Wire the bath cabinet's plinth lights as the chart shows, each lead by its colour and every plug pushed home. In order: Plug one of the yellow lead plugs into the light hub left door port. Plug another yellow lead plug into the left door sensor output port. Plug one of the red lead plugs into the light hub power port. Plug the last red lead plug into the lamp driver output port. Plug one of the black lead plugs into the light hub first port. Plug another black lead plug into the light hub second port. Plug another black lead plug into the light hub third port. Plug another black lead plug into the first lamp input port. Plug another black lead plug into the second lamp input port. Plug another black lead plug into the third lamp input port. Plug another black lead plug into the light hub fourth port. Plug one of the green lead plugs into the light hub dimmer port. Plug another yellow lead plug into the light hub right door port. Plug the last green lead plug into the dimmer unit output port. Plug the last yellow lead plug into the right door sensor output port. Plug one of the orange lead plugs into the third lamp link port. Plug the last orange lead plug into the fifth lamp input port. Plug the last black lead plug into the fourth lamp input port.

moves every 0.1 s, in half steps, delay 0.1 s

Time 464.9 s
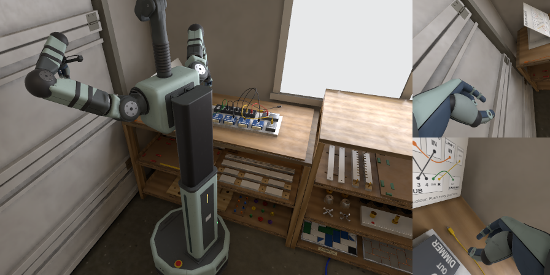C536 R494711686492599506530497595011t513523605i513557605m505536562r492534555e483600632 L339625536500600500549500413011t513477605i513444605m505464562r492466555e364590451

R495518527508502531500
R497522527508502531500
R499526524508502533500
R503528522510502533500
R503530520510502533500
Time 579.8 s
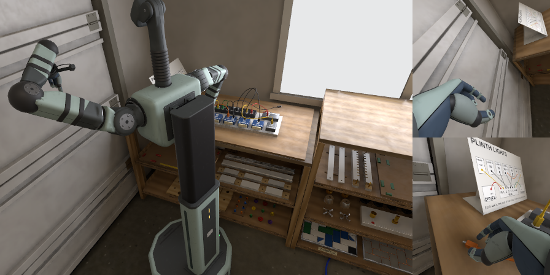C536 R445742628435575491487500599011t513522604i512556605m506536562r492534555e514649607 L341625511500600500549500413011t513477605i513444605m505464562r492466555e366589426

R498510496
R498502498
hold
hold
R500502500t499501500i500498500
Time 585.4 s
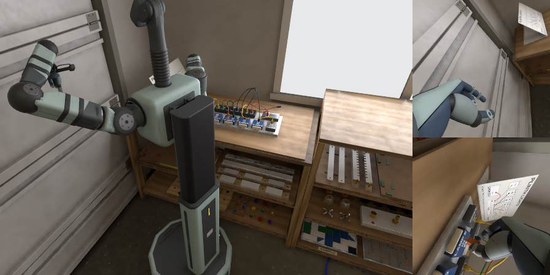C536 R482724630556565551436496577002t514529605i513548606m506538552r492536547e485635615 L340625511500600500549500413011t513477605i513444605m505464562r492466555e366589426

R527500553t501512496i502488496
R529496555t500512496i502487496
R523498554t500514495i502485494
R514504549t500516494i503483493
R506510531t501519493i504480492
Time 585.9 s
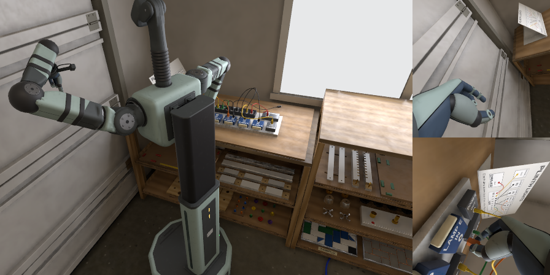C536 R488724643557565550436496577001t513529605i513548606m506538552r492536547e520638606 L341625511500600500549500413011t513477605i513444605m505464562r492466555e366589426

R500514512t502521492i504479491
R498510500t502519493i504481492
Rt501512496i502487495
Rt501511497i502488496
hold
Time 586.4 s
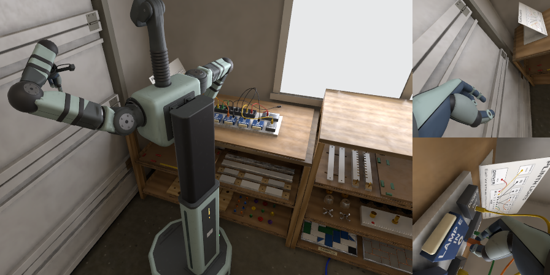C536 R488727647556565550436496577001t513529605i513548606m506538552r492536547e522638605 L340626512500600500549500413011t513477605i513444605m505464562r492466555e366589426

hold
Rt501512496
R502500500
R504502499
R506504497
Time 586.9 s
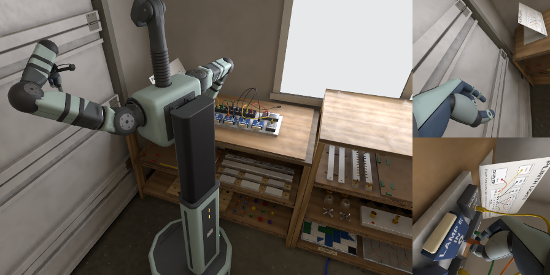C536 R489727647556566550436496577002t513529605i513548606m506538552r492536547e522638605 L341625511500600500549500413011t513477605i513444605m505464562r492466555e366589426

R506504497
R504502498502500500500
hold
R502498498
hold
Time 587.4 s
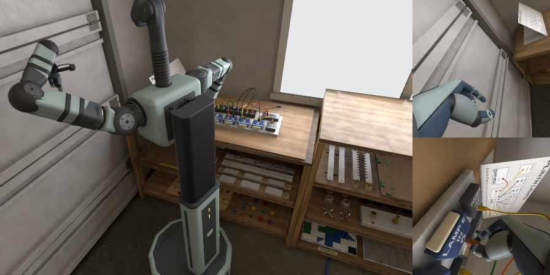C536 R490728647556565551436495577002t513529605i513548606m506538552r492536547e520638606 L341625511500600500549500413011t513477605i513444605m505464562r492466555e366589426

hold
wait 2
R500500500
R498500500
hold
hold
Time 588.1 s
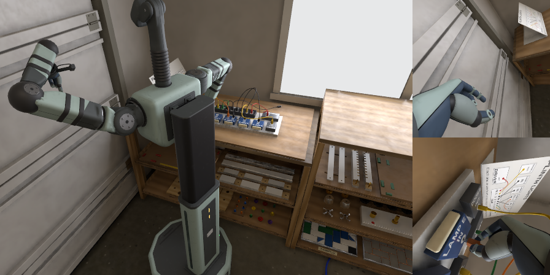C536 R490729648556565551436495577002t513529605i513548606m506538552r492536547e520638606 L341625511500600500549500413011t513477605i513444605m505464562r492466555e366589426

hold
R500498498
hold
R498498500
hold
R500498498
hold
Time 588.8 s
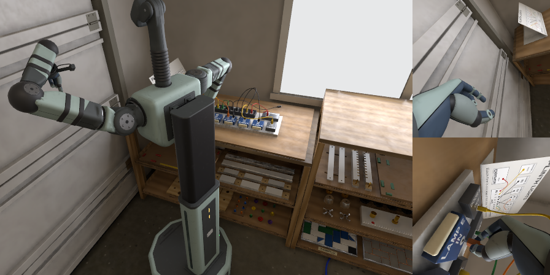C536 R489729648556565551436495577002t513529605i513548606m506538552r492536547e520638606 L341625511500600500549500413011t513477605i513444605m505464562r492466555e366589426

hold
R499498496
hold
R499498496
R499496496
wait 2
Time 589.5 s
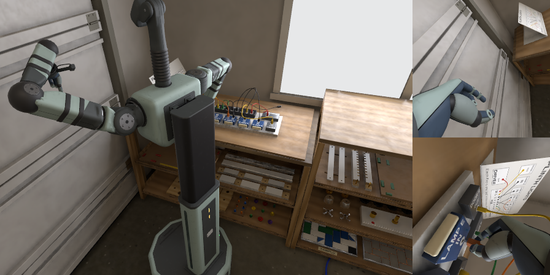C536 R488728648556565551436495577002t513529605i513548606m506538552r492536547e520638606 L341625511500600500549500413011t513477605i513444605m505464562r492466555e366589426

hold
R502500498
R503500496
R503500496
R504502498
R502502498
R500502498
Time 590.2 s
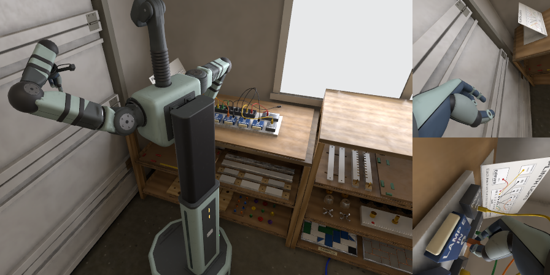C536 R489729647556565551436495577002t512529605i513548606m506538552r492536547e519638606 L341625511500600500549500413011t513477605i513444605m505464562r492466555e366589426

R502502498
R502502498
R502502498
Rt503513495i503485494
Rt503515495i503483493
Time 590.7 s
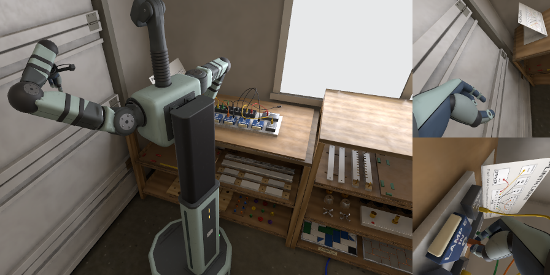C536 R489729647556565551436495577001t512529605i513548606m506538552r492536547e518638607 L341625511500600500549500413011t513477605i513444605m505464562r492466555e366589426

Rt504517494i503481492
Rt503522491i504477489m500500501
Rt504530485i506470483
Rt504531485i505469482
Rt504528487i505471484
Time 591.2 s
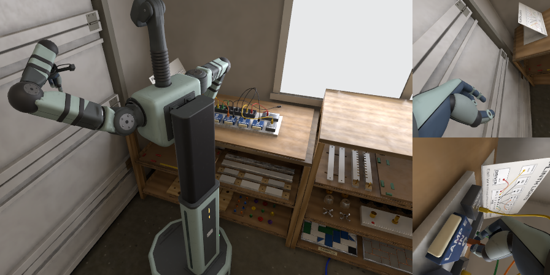C536 R489730647556565551436495577000t512530604i514548606m506538553r492536547e518638607 L341625511500600500549500413011t513477605i513444605m505464562r492466555e366589426

Rt504521492i504478490m500500499r499501499
R503500496t503515495i503484494
R505500495
R507500495t503517494i503481492
R507502495t503520492i501477490
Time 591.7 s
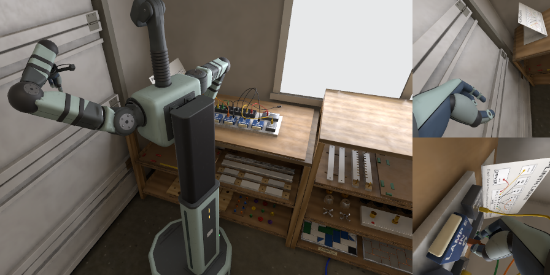C536 R489729647556565551436495577000t512531604i516549607m506538552r491537546e518638607 L341625511500600500549500413011t513477605i513444605m505464562r492466555e366589426

R507504495t504523490i503474488
R505506495t504526488i506472486
Rt504528486i506470483
Rt505531484i507467481
hold
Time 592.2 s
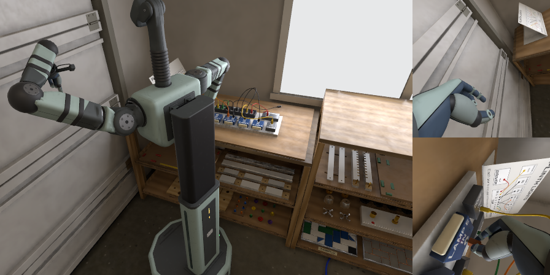C536 R489730647556565551436495577000t511531604i513549606m506538552r491537546e517638608 L341625511500600500549500413011t513477605i513444605m505464562r492466555e366589426

hold
hold
Rt506533482i508465479
R507504495i508465478
R509506495t506533481
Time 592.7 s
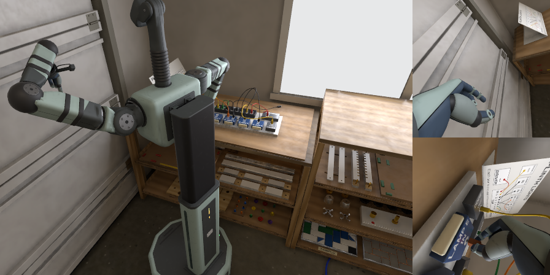C536 R489730647556565551436495577000t511531604i513548606m506538552r491537546e517638608 L341625511500600500549500413011t513477605i513444605m505464562r492466555e366589426

R511508495
R511510495
R509512493
R509512493
Rt506531483
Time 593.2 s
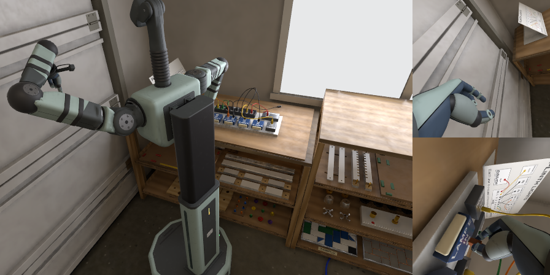C536 R489731646556565552436494577000t511532604i513550606m506538552r491537546e515639608 L340626511500600500549500413011t513477605i513444605m505464562r492466555e366589426

R511506493
hold
hold
R509506493
R509510493
R511510493
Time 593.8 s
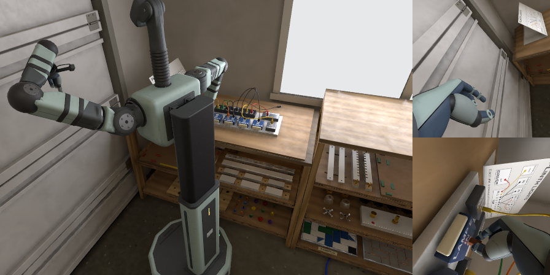C536 R490732646556565552436494577000t511532604i513550606m506538552r491537546e515639609 L340626511500600500549500413011t513477605i513444605m505464562r492466555e366589426

R511510493
hold
hold
hold
R511510493t509531483i509462476
R513512492i509461476
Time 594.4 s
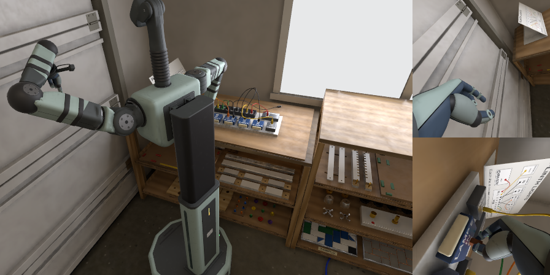C536 R490732646556565552436494577000t509533603i513550607m506538552r491537546e514639609 L340626511500600500549500413011t513477605i513444605m505464562r492466555e366589426

hold
R511512493t508531482
hold
hold
hold
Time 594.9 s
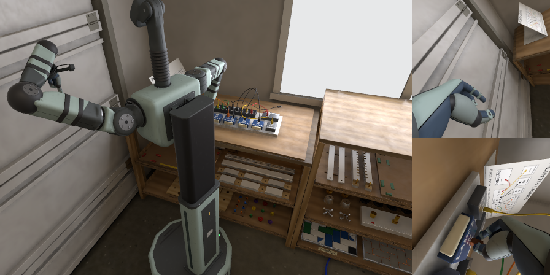C536 R490733646556565552436494577000t508534603i513551607m506538552r491537546e513639609 L340626511500600500549500413011t513477605i513444605m505464562r492466555e366589426

R507506493
R505504493
R501502496
R499500496
R499500494
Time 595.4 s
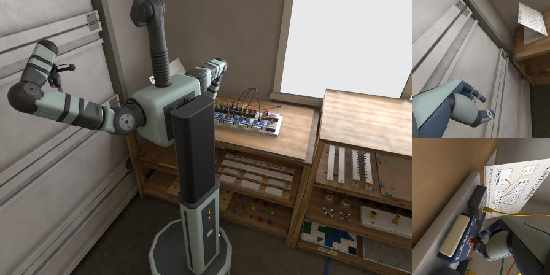C536 R490732646556565551436494577000t509534603i513551607m506538552r491537546e514639609 L341625511500600500549500413011t513477605i513444605m505464562r492466555e366589426

hold
hold
hold
Rt504517493i504478491
Rt500500499i500499500
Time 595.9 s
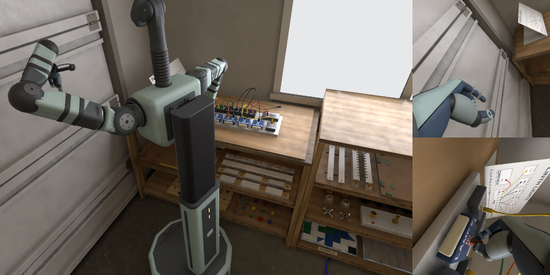C536 R489732646556565551436495577000t509534603i513551607m506538552r491537546e514639609 L341625511500600500549500413011t513477605i513444605m505464562r492466555e366589426

Rt500499500i500501500
hold
Rt501500500i500500499
Rt501499500
Rt501495500i499503499m500500501r500499501
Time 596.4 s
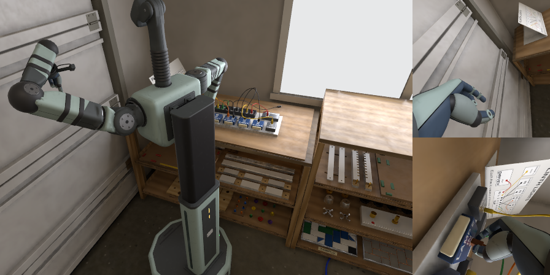C536 R489733646556565551436495577002t508532603i512554607m506538552r491537546e514639609 L341625511500600500549500413011t513477605i513444605m505464562r492466555e366589426

Rt503490500i500505498m500499504r500498504
Rt503492501m500499507r501497505
Ri500501500m500499504r501498506
Rm499500506r500499505
Rt501500500i500498500r500500504
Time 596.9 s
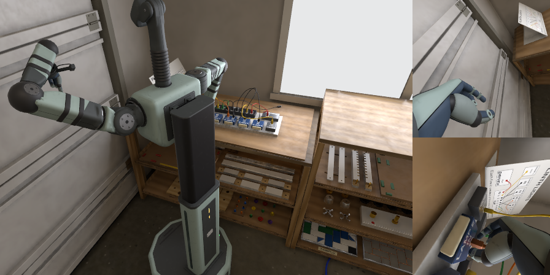C536 R489733645556565551436495577013t511523604i512559605m506537558r492534552e514639609 L341625511500600500549500413011t513477605i513444605m505464562r492466555e366589426

Rt501500500
Rm500500502
R499494496i500499500
R495488493
R488480485
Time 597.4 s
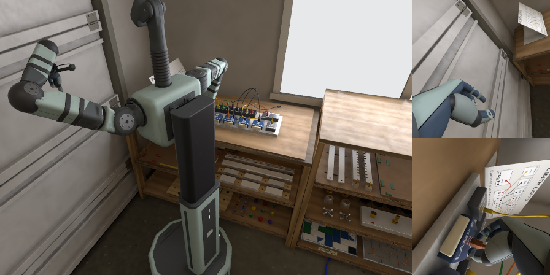C536 R489732645556565551436495577012t512522604i513557605m505536562r492534555e514639609 L341625511500600500549500413011t513477605i513444605m505464562r492466555e366589426

R481474480
R477474475
R474480469
R473484463
R474488457
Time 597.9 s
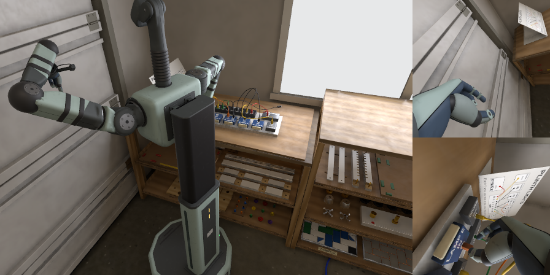C536 R483726639556565551436495577011t512522604i513556605m505536562r492534555e510637610 L341625511500600500549500413011t513477605i513444605m505464562r492466555e366589426

R476488455
R474488455
R474490455e429500509
R476492453
R478492452
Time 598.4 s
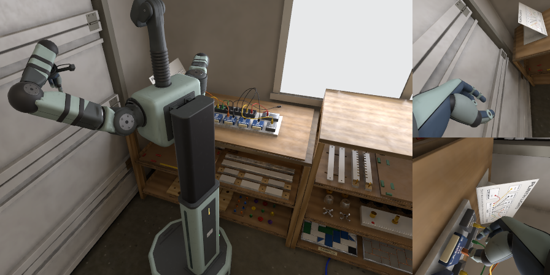C536 R476724628556565551436495577011t512522604i513556605m505536562r492534555e489634615 L341626511500600500549500413011t513477605i513444605m505464562r492466555e366589426

R476492453
R476492455
R477494461
R480494466
R485496474
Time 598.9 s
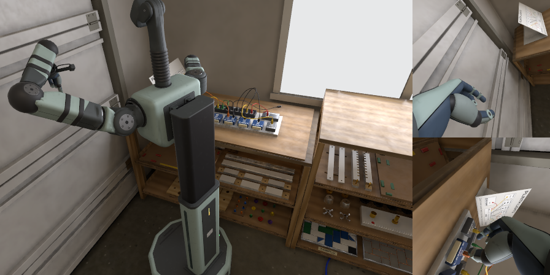C536 R469722617556565551436495577011t512522604i513556605m505536562r492534555e476636615 L341625511500600500549500413011t513477605i513444605m505464562r492466555e366589426

R494496483
R499498492
hold
hold
hold
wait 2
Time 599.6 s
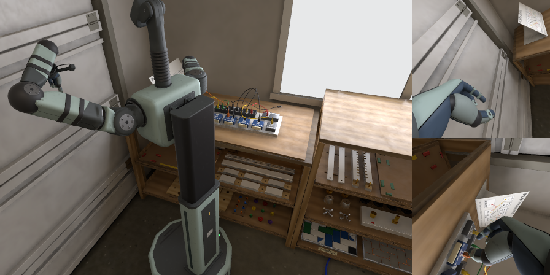C536 R467722614556565551436495577011t512522604i513556605m505536562r492534555e473637615 L341625511500600500549500413011t513477605i513444605m505464562r492466555e366589426

Re525502503
Re551504506
R502500498e563508504
Re565510502
Re562512498
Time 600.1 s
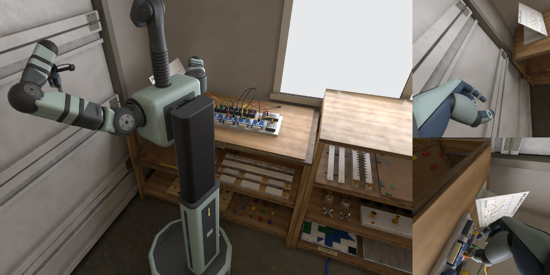C536 R467722614556565551436495577011t512522604i513556605m505536562r492534555e481638615 L341625511500600500549500413011t513477605i513444605m505464562r492466555e366589426

Re560514496
Re556518493
R498498500e548516494
R488496504498494502500
R475492509499488506500
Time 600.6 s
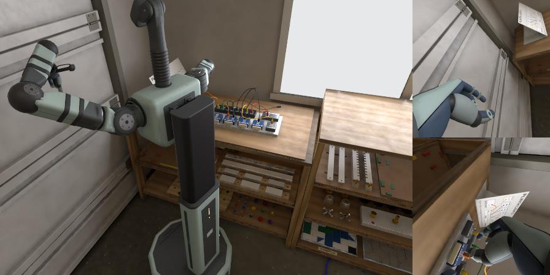C536 R466722614556565551436495577011t512522604i513556605m505536562r492534555e496642614 L341625511500600500549500413011t513477605i513444605m505464562r492466555e366589426

R458484515499482510500
R448476517500476512500
R441468516500472514500
R441462516500470514500
R444452519497468510500
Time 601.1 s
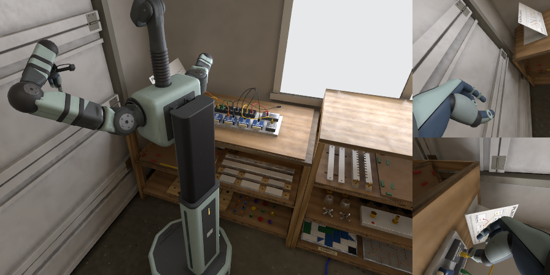C536 R451715620535571562421487559011t512522604i513556605m505536562r492534555e493630615 L341625511500600500549500413011t513477605i513444605m505464562r492466555e366589426

R450446520497470504500e505430493
R469458512496480502500
R487474508498488500500
R497482506500492500500
R497486504500494500500
